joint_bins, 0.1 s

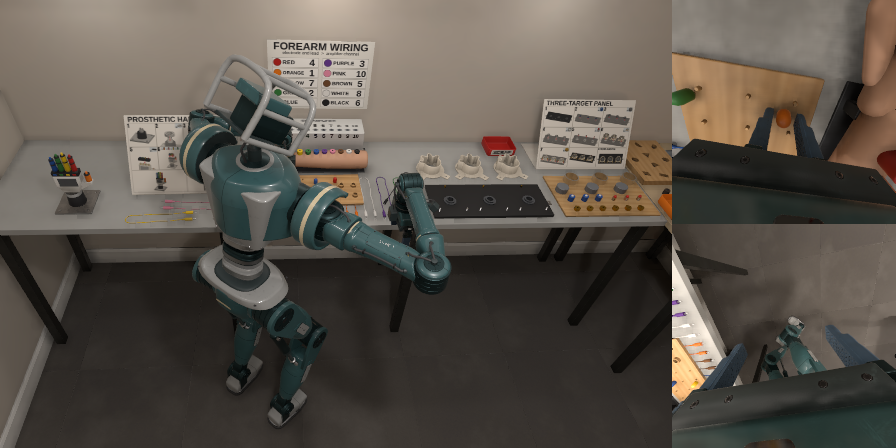R joints 92 91 -84 136 -85 95 -90, 290 -343 1023, 0 0 -100, -71 -70 0, 110. L joints 62 52 -83 99 -109 78 -4, 445 256 827, 0 0 -100, 79 62 0, 30. Torso joints 425. Base. Camera -728 -755 2120, 60 38 -71, 59 -81 6

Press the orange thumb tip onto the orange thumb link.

128 128 128 128 128 128 128 255 128 128 128 128 128 128 128 69 128 128 128 128
